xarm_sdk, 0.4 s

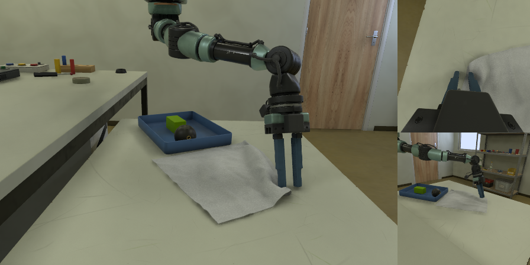R 643 303 736, 34 7 -94, 18 -98 -1, 22. Camera 1189 103 1019, -95 2 -32, 1 100 2
arm.set_servo_cartesian([642.9, 303.1, 736.0, -179.7, -20.2, 10.0])
arm.set_gripper_position(234)

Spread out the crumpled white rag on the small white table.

arm.set_servo_cartesian([642.4, 302.5, 732.0, -179.7, -20.1, 10.0])
arm.set_gripper_position(1)
